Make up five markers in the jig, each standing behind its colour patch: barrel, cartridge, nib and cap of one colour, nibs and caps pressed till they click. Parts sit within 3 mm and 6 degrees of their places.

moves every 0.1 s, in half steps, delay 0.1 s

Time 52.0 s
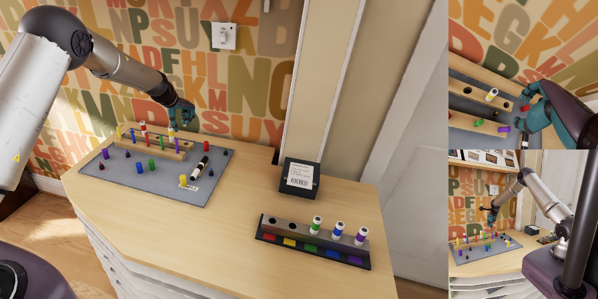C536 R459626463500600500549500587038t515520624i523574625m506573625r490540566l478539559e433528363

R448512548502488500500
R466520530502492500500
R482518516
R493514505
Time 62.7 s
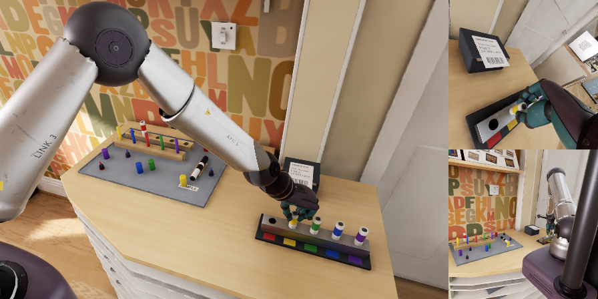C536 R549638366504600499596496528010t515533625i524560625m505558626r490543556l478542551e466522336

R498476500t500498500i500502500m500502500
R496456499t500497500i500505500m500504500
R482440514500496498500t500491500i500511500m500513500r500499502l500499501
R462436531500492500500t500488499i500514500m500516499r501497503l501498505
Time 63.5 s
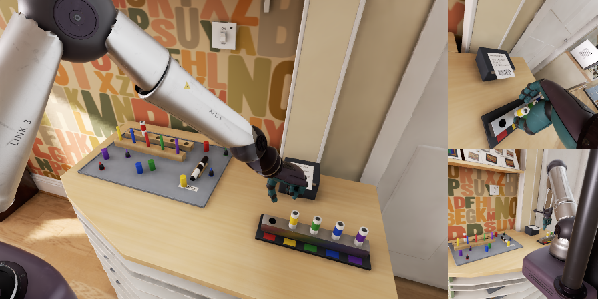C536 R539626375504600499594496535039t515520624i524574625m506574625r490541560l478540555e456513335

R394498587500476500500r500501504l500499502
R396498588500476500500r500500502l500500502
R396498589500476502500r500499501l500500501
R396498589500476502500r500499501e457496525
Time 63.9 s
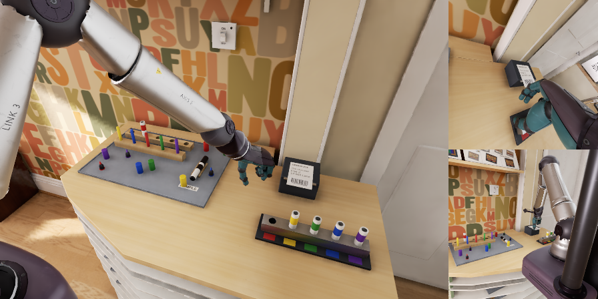C536 R519626393504600500586497551038t515520625i523573625m507574625r490541564l479539559e444511343

R396500589500476502500e459500523
R396500589502476502500r500499501e458502525
R396500589500476502500e460506525
R396498588500476500500r500500501e462506525
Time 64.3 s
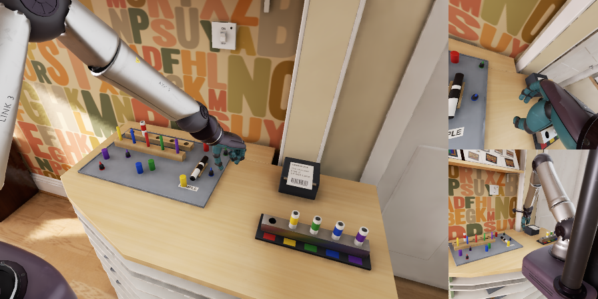C536 R500626410503600500578498563038t515520625i523573625m507574625r490540566l479539559e436511347

R398498588500476500500e465510524
R398498588502476500500
R396500588500476502500
R396500588500476502500
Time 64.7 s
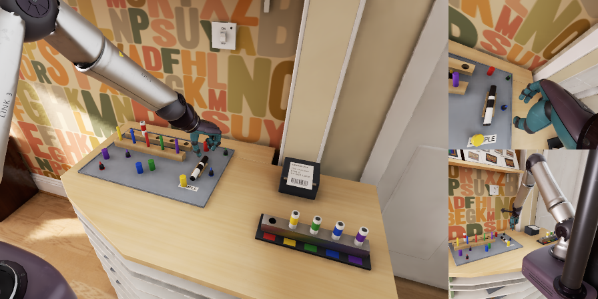C536 R484626424503600500569498573038t515520625i523573625m507574625r490540566l479539560e431512350

R398498588500476502500
R398498588502476502500
R398498588500476502500
R398498590502476500500
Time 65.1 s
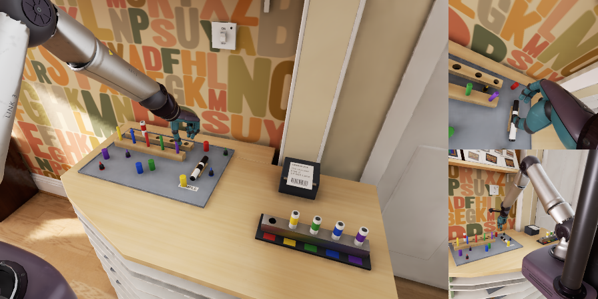C536 R466626441502600500557499582038t515520625i523573625m507574625r490540566l479539560e427516355

R398500588500476500500
R398500588500476500500
R396498588500476502500
R398498588502476502500
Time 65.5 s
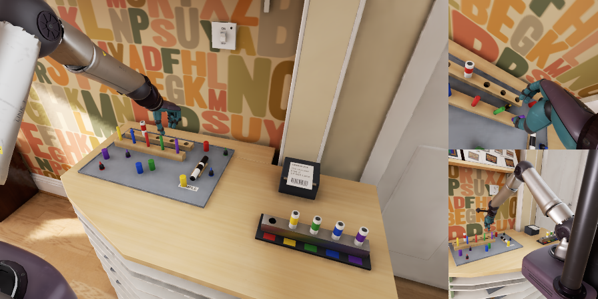C536 R448626458501600500544500590038t515520625i523573625m507574625r490540566l479539560e424522361

R398498588502476502500
R400498586502476502500
R409500577502480502500
R423506565502482502500
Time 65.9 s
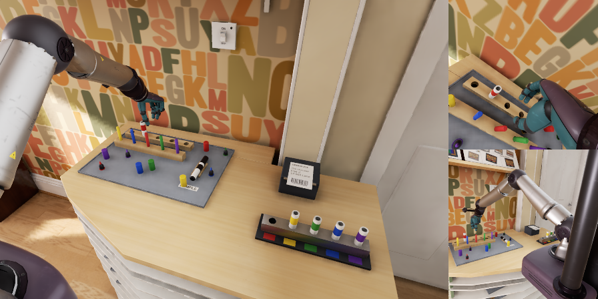C536 R429626474500600500530500595038t515520625i523573625m507574625r490540566l479539560e422532369

R444514545502486500500
R464518530
R482518514500496500500
R493514505
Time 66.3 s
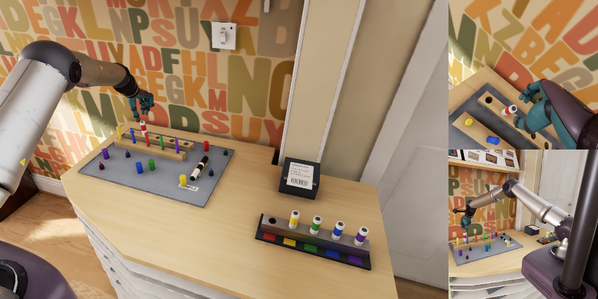C536 R418629484500600500522500598038t515520625i523573625m507574625r490540566l479539560e419543374

hold
hold
hold
hold
hold
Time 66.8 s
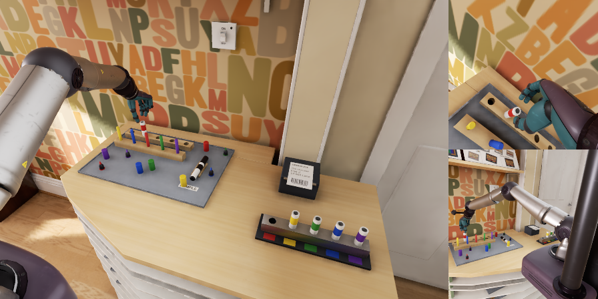C536 R417631485500600500521500598038t515520625i523573625m507574625r490540566l479539560e419546375

R502498496
R504498497
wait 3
R502510496
R502524496
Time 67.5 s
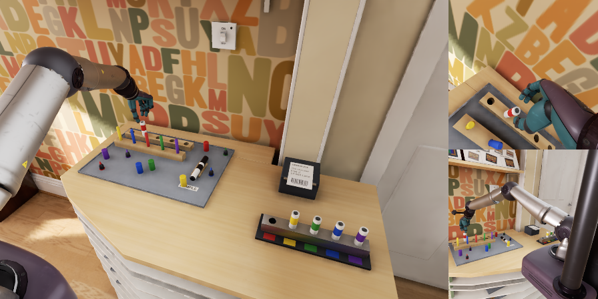C536 R417631485500600500521500598038t515520625i523573625m507574625r490540566l479539560e419546375

R502536496
R502538498
R502530498
R500520498
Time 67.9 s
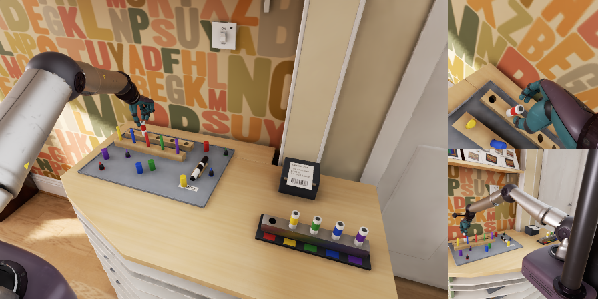C536 R418636485500600500521500598038t515520625i523573625m507574625r490540566l479539560e419549376

R501510496
hold
hold
hold
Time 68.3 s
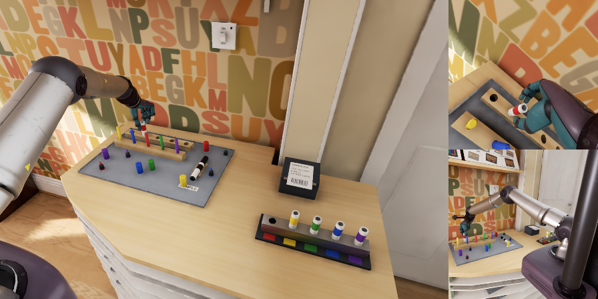C536 R418639485500600500521500598038t515520625i523573625m507574625r490540566l479539560e418550377

Rt500506500i500495500m500495500
hold
Rt500506500i500495500m500495500
Rt500505500i500495500m500495500
Rt500505500i500495500m500495500
